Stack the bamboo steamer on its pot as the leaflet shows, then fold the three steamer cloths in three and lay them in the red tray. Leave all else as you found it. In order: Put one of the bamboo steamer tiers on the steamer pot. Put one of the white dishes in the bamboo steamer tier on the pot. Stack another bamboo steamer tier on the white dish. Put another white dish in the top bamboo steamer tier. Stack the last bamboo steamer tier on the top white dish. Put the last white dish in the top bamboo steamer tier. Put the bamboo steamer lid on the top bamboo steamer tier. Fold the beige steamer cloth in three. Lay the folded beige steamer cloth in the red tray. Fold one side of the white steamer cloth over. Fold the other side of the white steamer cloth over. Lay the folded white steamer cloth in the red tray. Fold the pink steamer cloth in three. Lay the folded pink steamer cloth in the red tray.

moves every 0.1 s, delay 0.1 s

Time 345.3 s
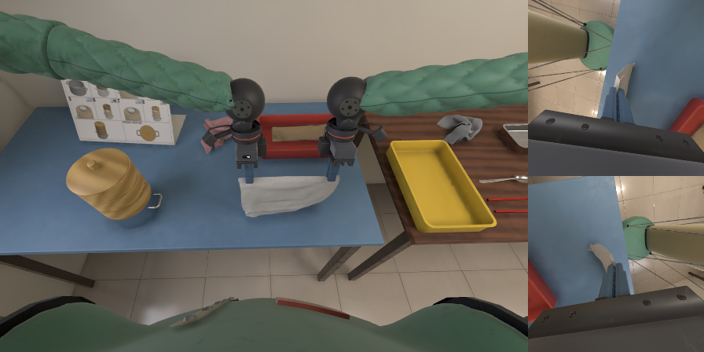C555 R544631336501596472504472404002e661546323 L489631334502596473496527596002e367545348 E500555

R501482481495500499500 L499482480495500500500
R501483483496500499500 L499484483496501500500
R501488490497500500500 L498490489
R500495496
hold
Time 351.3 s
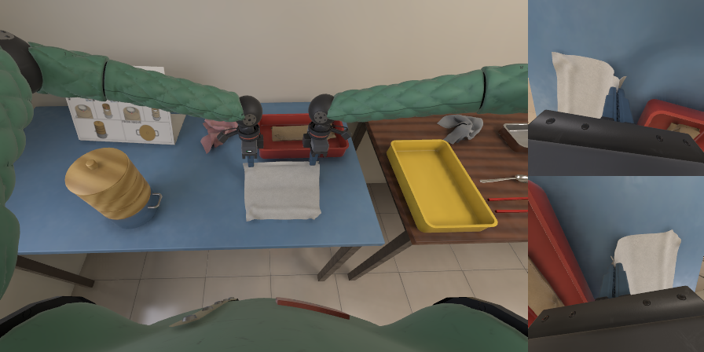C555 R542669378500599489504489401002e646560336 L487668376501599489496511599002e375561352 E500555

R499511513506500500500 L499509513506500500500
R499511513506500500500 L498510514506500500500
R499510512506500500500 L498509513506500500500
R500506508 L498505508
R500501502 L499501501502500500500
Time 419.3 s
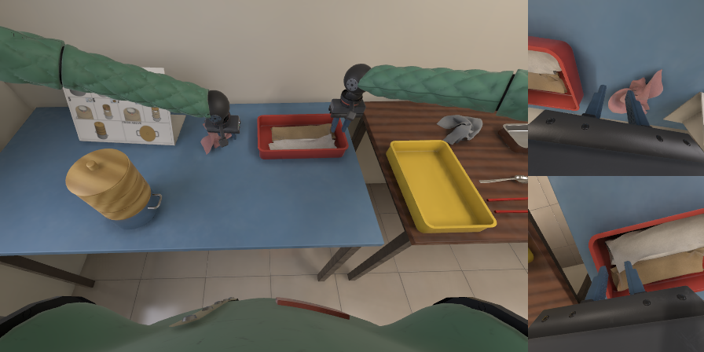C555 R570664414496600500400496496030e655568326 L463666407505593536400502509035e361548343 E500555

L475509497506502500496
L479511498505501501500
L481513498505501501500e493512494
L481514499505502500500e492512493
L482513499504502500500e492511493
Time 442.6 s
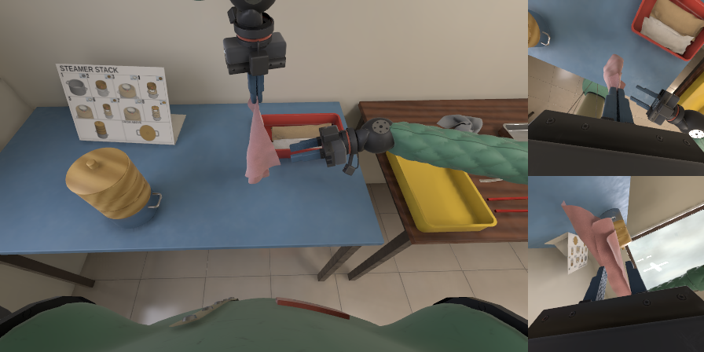C555 R515622351404526496499480402034e676585292 L494586360500600500597500524002e372505343 E500555

R483504499
R483503498
R485503498
R485502498
R487502498
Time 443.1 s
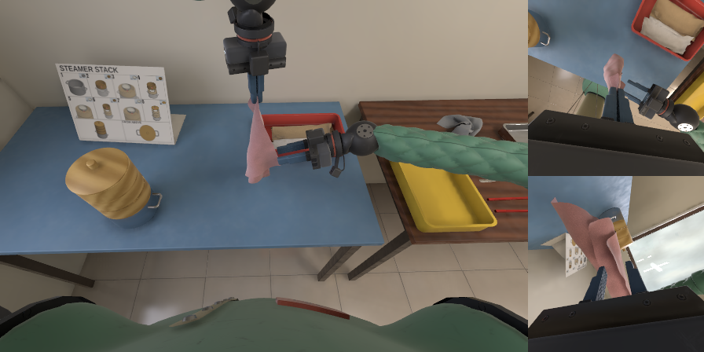C555 R507624351404526496499480402034e672588298 L495586360500600500597500524002e372505342 E500555

R489501499
R493499499
R497499499
hold
hold
R499498499500500499493
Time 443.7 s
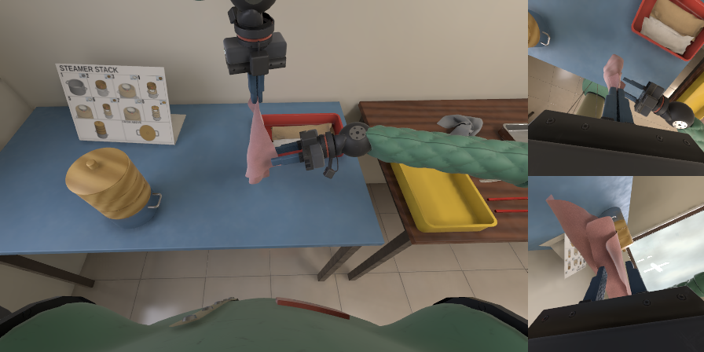C555 R504625351404526496499480402034e670589301 L495586360500600500597500524002e373505342 E500555

Re497499505
hold
hold
R499499498500500500493
hold
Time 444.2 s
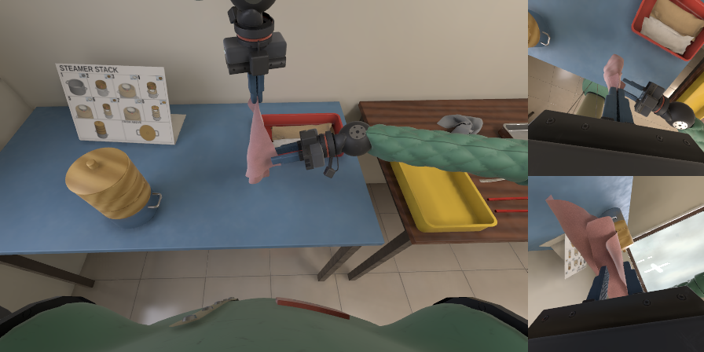C555 R504625351404527496498480402020e670588302 L495586360500600500597500524002e373505342 E500555

R499499499500500500493
hold
R498499499501500500495
hold
R499498498500500500497
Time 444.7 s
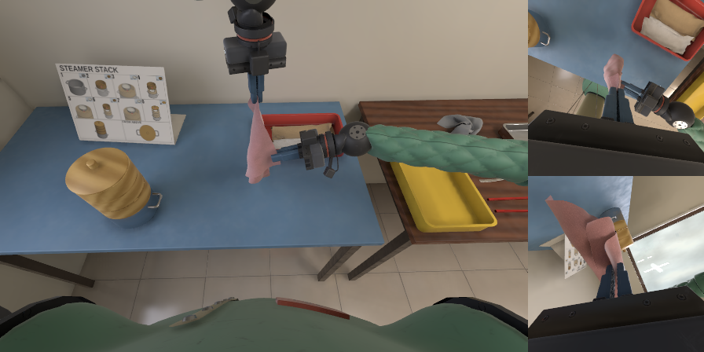C555 R504625351404527496498480402006e670588302 L495586360500600500597500524002e372505342 E500555

hold
R499499499
hold
R499499499500500500497
hold
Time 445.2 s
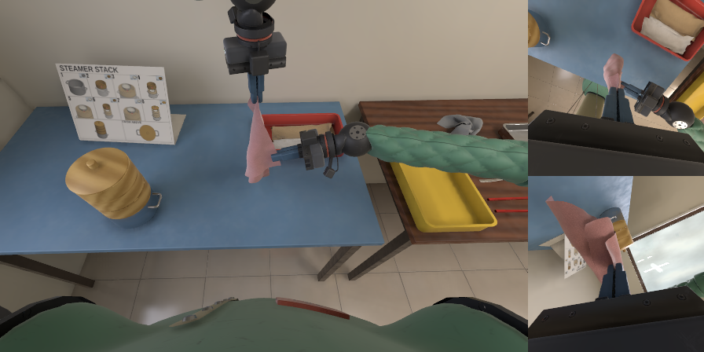C555 R504625351404527496499480402002e670588302 L495586360500600500597500524002e372505342 E500555

hold
R499498498500499499500
R502498497500499497500 L499498497500497500500
R505498497501499494500 L500499497500494500500
R508496497501499493500e502477507 L500499496501493501500
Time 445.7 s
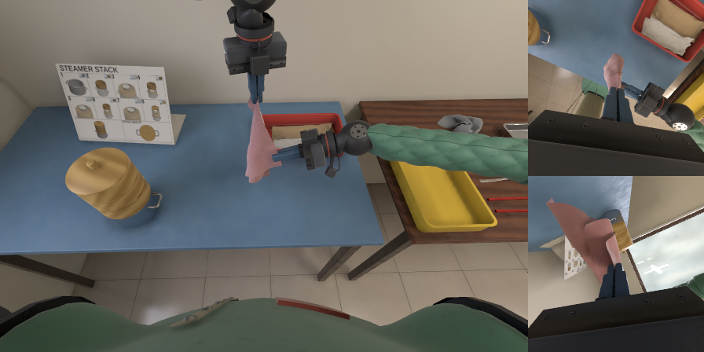C555 R505625350404529495499480402002e670587302 L495586360500600500596500527002e372505342 E500555

R509495496500499492500 L500499496501493501500
R509495496500499491500 L500498496500492501500
R510496496501499491500 L499499496500491501500
R511495496501498491500 L499500496500490501500
R511494496501498490500 L499500495500490501500e506497502
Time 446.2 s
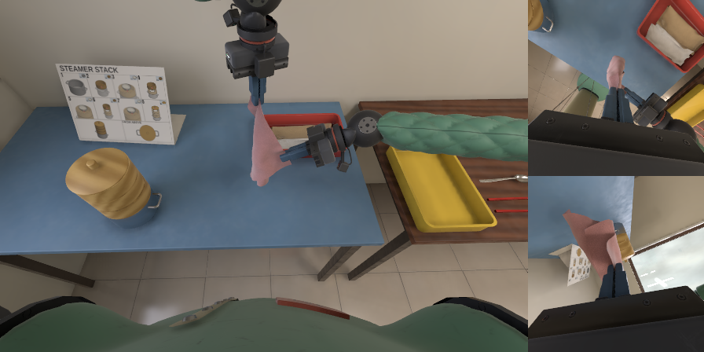C555 R511623349410543494498482402002e673573303 L495587358498600500591502541002e374503343 E500555

R512494497501498489500 L500501494500490502500
R512494497501499489500 L500501494500489502500
R513493496500499489500 L500503494500488501500
R513493496500498489500e499479504 L500503494500489501500
R513492497501498488500e499480504 L499504494500488502500
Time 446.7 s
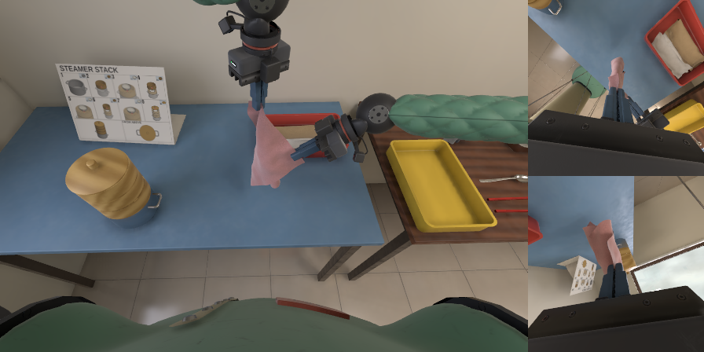C555 R518620347420560492497483401002e674561303 L496588356495600499581504559002e377500343 E500555

R514493496501498488500e498485503 L499504494501488502500
R515493496501498488500e499486502 L500505493501488501500
R515492496501498488500 L501505493500488501500
R515493496501498487500 L501507493500487502500
R515494497501498487500 L501508493500487502500e512499506
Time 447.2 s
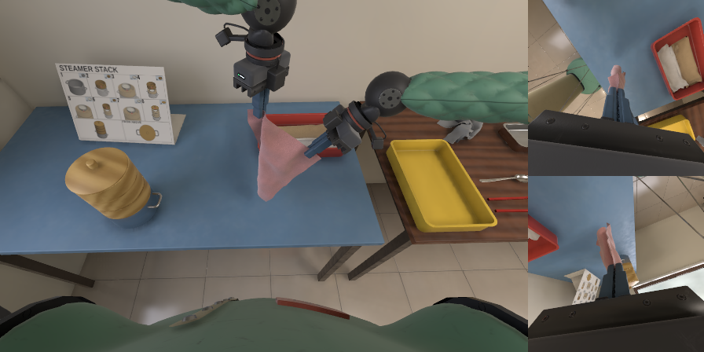C555 R527617346436576491497486401002e675550302 L496591353492600498565506576002e380498344 E500555

R514493498500498488500 L502508493500488501500
R513493498500498488500 L502509492500488501500
R513494498501498487500 L502511492500488502500
R513494497501498488500 L502511493501488502500
R513495497501498488500 L503510493501488501500
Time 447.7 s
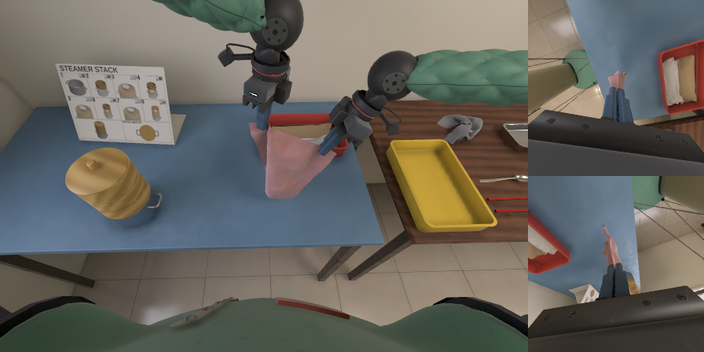C555 R536614345457590490498488401002e674542304 L498598349489599496543508590002e387498347 E500555

R513495496501498488500e494487508 L504510492500488501500
R511496497501498488500 L504510493500488501500e513503507
R510496498501499489500 L503510494500489501500
R509497498501499490500 L502509494500490501500
R508498497501498490500 L503509494500490501500
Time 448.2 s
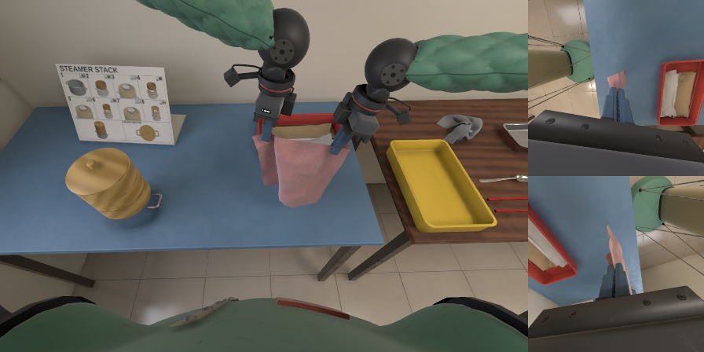C555 R542613344475596490498489401002e672537307 L500604347488599494525509597002e391498349 E500555

R507497497500498490500 L503509494501490501500
R507497497500499491500 L503508494501491501500
R507498497501499491500 L503508494500491501500
R507498497501499492500 L504507495500492501500
R506498497501499493500 L504507495500493501500
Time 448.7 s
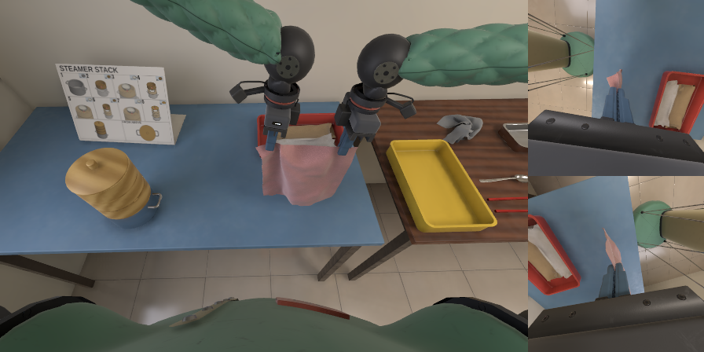C555 R547612343492599491499491400002e668533311 L502609344487599492507509599002e396500351 E500555

R505498497501499494500 L503505495500493501500e510503505
R503498497500499496500 L501502497
R500498498500500498500
hold
hold
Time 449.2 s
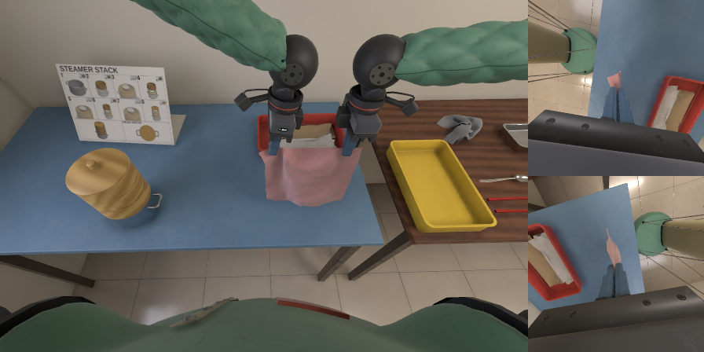C555 R549612343500600491499491400002e667531312 L504612343486599491499509600002e399500352 E500555

hold
L499499498
hold
L499499498
hold
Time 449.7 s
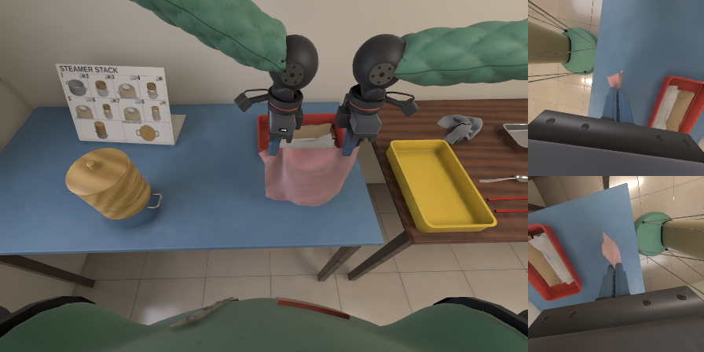C555 R549612343500600491499491400002e667531313 L504612343486599491500509600002e399500352 E500555

hold
hold
hold
hold
hold
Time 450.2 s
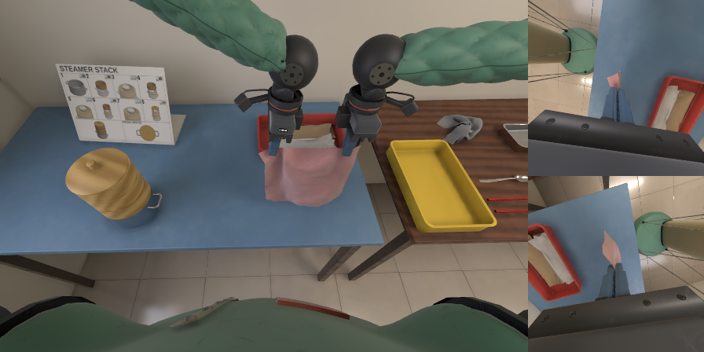C555 R549612343500600491499491400002e667531313 L504612343486599491500509600002e399500352 E500555

hold
R499503491498500500500 L497503491498500501500
R499507483496500500500 L496507483497500501500
R499508480496500500500 L496508480496500501500
R498507480496500500500e499504502 L497507481495500501500
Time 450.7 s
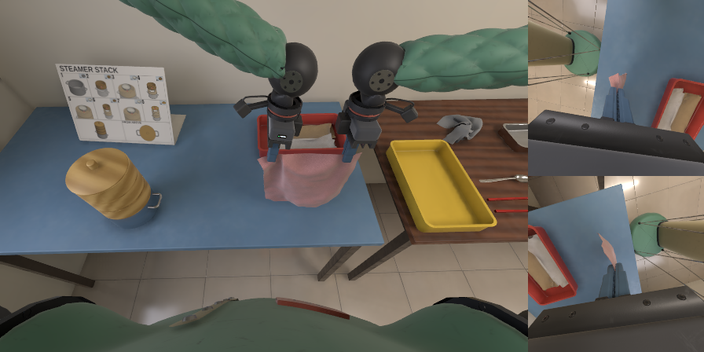C555 R549615338500599487499487401002e667532312 L503614339485598489500511599002e400501353 E500555

R498507480496500500500e499503502 L498507480495501501500
R497506481496499500500 L499506480496501502500
R497506480495500500500 L498506481496500502500e508509505
R498507480495500500500 L497507482495500501500e505510504
R498508483495500500500 L497507484494500501500e503513505
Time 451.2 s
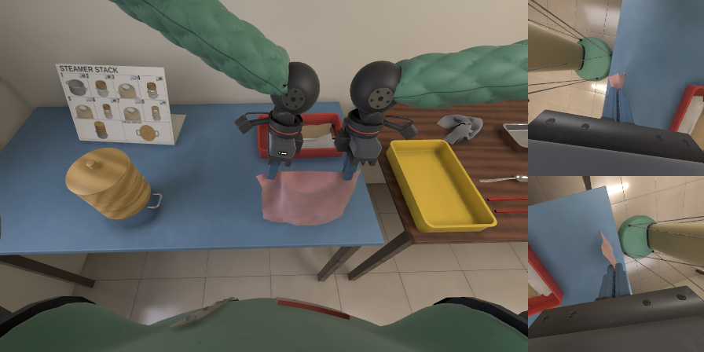C555 R548619328499598479499479402002e667534313 L502618329482596480500520598002e402505356 E500555

R497508487495500500500 L497507486494500501500e501516506
R497509492494500500500 L498509491494500500500e498521507
R498508497493500500500 L498510497494500500500e498520506
R499508502494500500500 L498510502494500500500e498519505
R499508506495500500500 L499509506495500500500e497520505
